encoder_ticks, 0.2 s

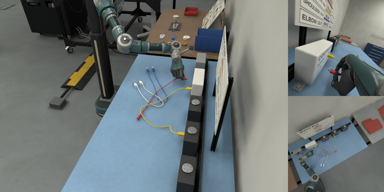R joints 43 39 -49 69 -6 -88 120, 645 -445 38, 36 -33 -87, -4 -94 34, 1, tips 17 35 106, 19 57 108, 7 46 62, -10 43 55, -22 42 50. Torso joints 706. Base. Camera 717 -1608 845, -21 75 -63, 97 24 -3
2538,2490,1492,2831,1981,1048,3415,1,17,35,106,19,57,108,7,46,62,-10,43,55,-22,42,50,706,0,0,2048

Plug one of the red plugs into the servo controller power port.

2539,2491,1492,2830,1982,1049,3414,0,19,43,102,20,49,104,7,46,62,-10,42,56,-22,42,50,706,0,0,2048
